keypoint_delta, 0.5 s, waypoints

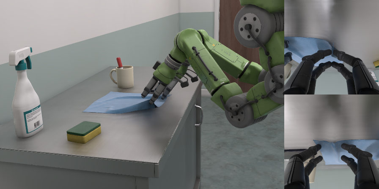R 67 373 1345, -54 82 17, -31 0 -95, 51, tips 18 -34 147, 18 33 147, -18 34 147, -18 -34 147. L 9 352 1193, -55 82 18, -31 0 -95, 1, tips 18 9 146, 18 -7 145, -18 -6 145, -18 6 145. Camera 400, -1 27 96, 100 4 0

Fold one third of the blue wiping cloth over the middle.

R500507500501500505498500496t500501500i500500499m500499500r500501500 L500501500502499503499499495t500495498i500504499m500504498r500496498
